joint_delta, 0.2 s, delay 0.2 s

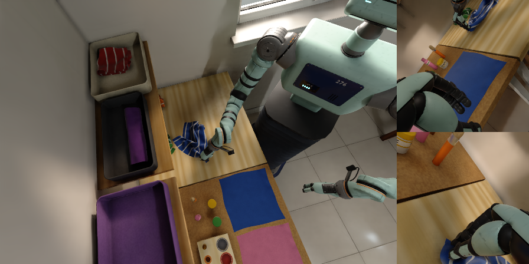R joints 15 13 -9 101 21 -95 66, 486 -251 41, 0 0 -100, 92 -39 0, 0, tips 11 32 106, 16 43 106, 4 44 106. L joints 23 70 -36 130 80 -61 18, 357 200 142, 0 0 -100, -58 82 0, 24, tips 12 -21 105, 18 -58 106, 3 -58 106. Torso joints 299. Base. Camera 669 -94 955, -28 -29 -92, -59 80 -7

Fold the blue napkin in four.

R539505440451485491592500t503518495i501490496m500495497 Lt500500500i500500500m500501500 B500500500
